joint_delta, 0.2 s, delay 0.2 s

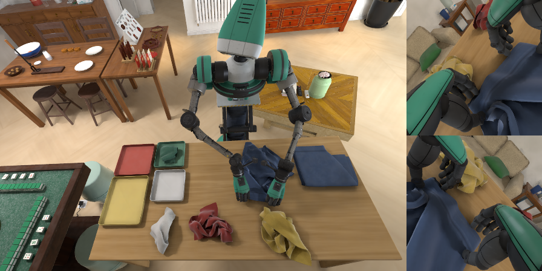R joints 65 21 -82 73 34 -51 52, 604 -22 25, 3 0 -100, 97 24 3, 44, tips 14 17 124, 21 76 125, 4 76 126, -12 77 122, -27 79 109. L joints 51 25 -52 67 47 -49 1, 631 116 23, 3 -1 -100, -88 48 -3, 34, tips 15 -22 124, 21 -71 126, 4 -72 125, -13 -72 121, -28 -74 109. Torso joints 286. Base. Camera 1022 -144 1108, -61 -8 -79, -1 100 -9

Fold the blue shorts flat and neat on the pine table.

R493492498483494512501501t500500500i500500500m500500500r500500500l500500500 L502495491483504515496499t499500500m500500500r500500500l499499501 B500500500
